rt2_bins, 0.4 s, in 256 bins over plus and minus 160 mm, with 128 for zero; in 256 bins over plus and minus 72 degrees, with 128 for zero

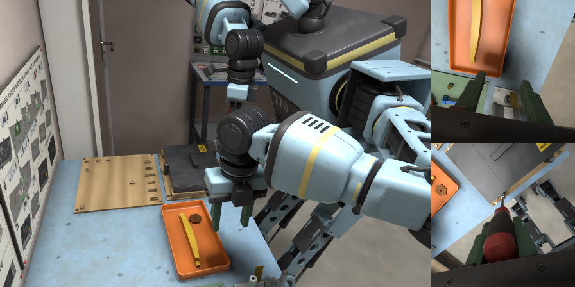R 302 61 1042, 0 2 -100, -46 -89 -2, 29. L 393 317 958, 0 0 -100, -100 2 0, 51. Base. Camera 599 758 1399, -30 -82 -48, -95 29 9

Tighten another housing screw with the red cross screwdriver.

0 128 127 135 128 128 168 255 128 128 128 128 128 128 138 128 128 128
